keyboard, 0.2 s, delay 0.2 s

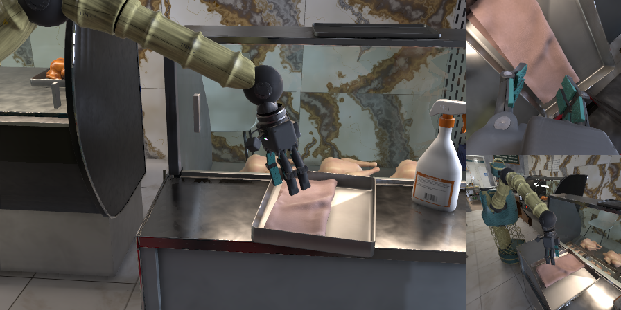R 130 514 1078, 29 96 -3, 38 -15 -91, 69. Camera 1493, 0 39 92, 100 0 0

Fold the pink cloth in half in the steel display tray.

> d12 f9 w31 k3 q14 j3 z28
